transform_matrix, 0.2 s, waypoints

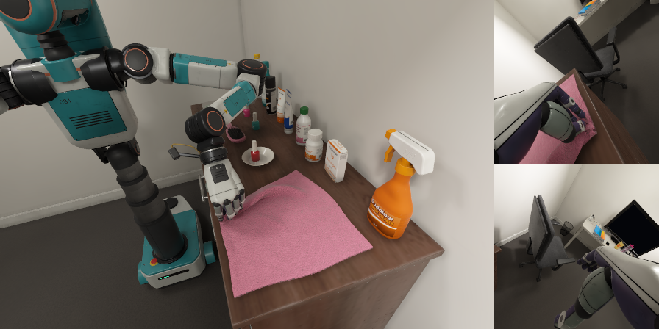R 585 18 334, 0 0 -100, 100 0 0, 93, tips 15 -10 122, 21 103 119, 4 105 123, -13 105 119, -28 102 98. L 477 332 32, 0 0 -100, -100 -7 0, 0, tips 15 -37 122, 24 -51 120, 2 -52 124, -12 -48 119, -28 -50 106. Camera 864 333 459, -79 15 -60, 26 96 -11
right matrix: -0.001 1.000 -0.001 0.585 1.000 0.001 0.000 0.018 0.000 -0.001 -1.000 0.334; gripper: 0.093; thumb: 0.015 -0.010 0.122; index: 0.021 0.103 0.119; middle: 0.004 0.105 0.123; ring: -0.013 0.105 0.119; little: -0.028 0.102 0.098
left matrix: 0.074 -0.997 -0.002 0.477 -0.997 -0.074 -0.004 0.332 0.004 0.002 -1.000 0.032; gripper: 0.000; thumb: 0.015 -0.037 0.122; index: 0.024 -0.051 0.120; middle: 0.002 -0.052 0.124; ring: -0.012 -0.048 0.119; little: -0.028 -0.050 0.106

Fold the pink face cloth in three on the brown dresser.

right matrix: -0.002 1.000 -0.001 0.585 1.000 0.002 0.000 0.019 0.000 -0.001 -1.000 0.334
left matrix: 0.074 -0.997 -0.001 0.478 -0.997 -0.074 -0.005 0.333 0.005 0.002 -1.000 0.033; thumb: 0.016 -0.046 0.117; index: 0.021 -0.051 0.119; middle: 0.004 -0.055 0.123; ring: -0.013 -0.058 0.120; little: -0.029 -0.058 0.108
